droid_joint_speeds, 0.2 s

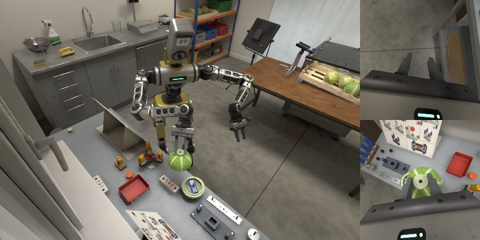R joints 77 15 -63 81 -149 101 72, 616 -111 283, 60 -26 -76, -40 -92 0, 37. L joints 65 71 -81 116 -137 66 71, 484 340 136, 55 15 -82, 27 -96 0, 41. Torso joints 392. Base. Camera 1231 -306 1041, -73 22 -65, 25 97 4

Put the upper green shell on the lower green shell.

[0.00, 0.00, 0.00, 0.00, 0.00, 0.00, 0.00, 1.00, 0.00, -0.01, 0.00, 0.00, -0.01, 0.01, 0.01, 0.62, 0.000, 0.000, 0.000, 0.39]
